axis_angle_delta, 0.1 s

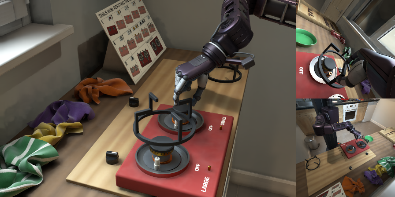R 523 -14 188, 23 11 -97, 87 42 25, 22, tips 14 16 105, 14 62 105, 5 38 52, -9 36 47, -18 35 43. Base. Camera 612 681 586, 0 -87 -49, -100 0 0

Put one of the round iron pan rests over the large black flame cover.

position: 0.0 1.9 -1.7; rotation: 0.51 -0.86 0.05 0.5; gripper: 0.7; thumb: 0.3 2.7 -0.8; index: 0.2 -2.7 -0.9; middle: 0.0 0.0 0.0; ring: 0.0 -0.1 0.0; little: 0.0 0.0 0.0
base: 0.0 0.0 0.0
